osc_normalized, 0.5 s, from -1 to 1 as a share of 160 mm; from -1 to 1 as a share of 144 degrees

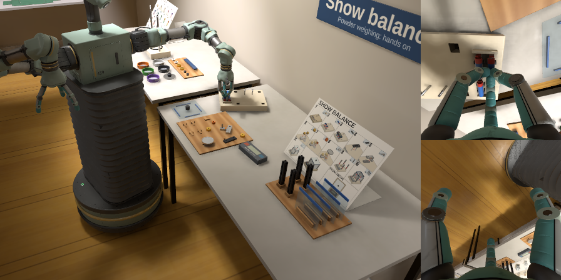R 338 -328 305, 0 0 -100, 0 100 0, 142, tips 0 -82 147, 71 41 147, -71 41 147. L 358 547 72, 0 1 -100, -11 -99 0, 0, tips 0 6 148, 8 -5 148, -7 -4 147. Base. Camera 1681 -694 1029, -62 54 -58, 64 77 2

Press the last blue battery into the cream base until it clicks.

[0.001, -0.007, -0.002, 0.000, 0.000, 0.000, -1.00, 0.000, 0.000, 0.000, 0.000, 0.000, 0.000, 0.000, 0.000, 0.000, 0.001, -0.003, -0.047, 0.000, 0.000, 0.000, 1.00, 0.000, -0.052, -0.023, -0.032, 0.019, -0.024, 0.030, 0.018, -0.024, 0.000, 0.000, 0.000]
